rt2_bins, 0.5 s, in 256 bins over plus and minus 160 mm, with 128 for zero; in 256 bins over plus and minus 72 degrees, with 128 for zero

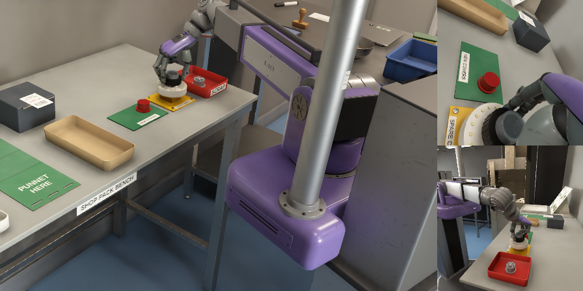R 672 -50 77, -1 0 -100, 26 96 0, 46, tips 15 17 122, 24 78 123, 6 78 123, -8 30 74, -17 31 65. Base. Camera -555 883 776, 63 -59 -51, -63 -77 12

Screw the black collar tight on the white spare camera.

0 128 128 127 127 128 26 170 128 128 128 128 128 128 128 128 128 128 127 124 127 128 124 128 128 128
